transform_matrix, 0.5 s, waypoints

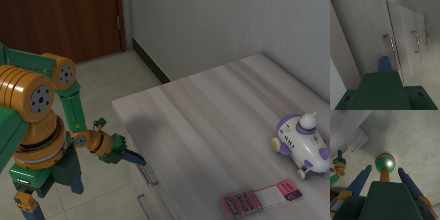R 327 37 434, 0 0 -100, 0 -100 0, 80. L 288 441 65, 61 38 -70, -59 -37 -72, 0. Camera 560 -193 902, -22 70 -67, 95 30 0
right matrix: 1.000 0.001 -0.001 0.327 0.001 -1.000 -0.002 0.037 -0.001 0.002 -1.000 0.434; gripper: 0.080
left matrix: 0.529 -0.593 0.607 0.288 -0.849 -0.368 0.380 0.441 -0.002 -0.716 -0.698 0.065; gripper: 0.000

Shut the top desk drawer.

right matrix: 1.000 0.001 -0.001 0.327 0.001 -1.000 -0.001 0.037 -0.001 0.001 -1.000 0.434
left matrix: 0.528 -0.594 0.607 0.293 -0.849 -0.365 0.381 0.445 -0.005 -0.716 -0.698 0.066
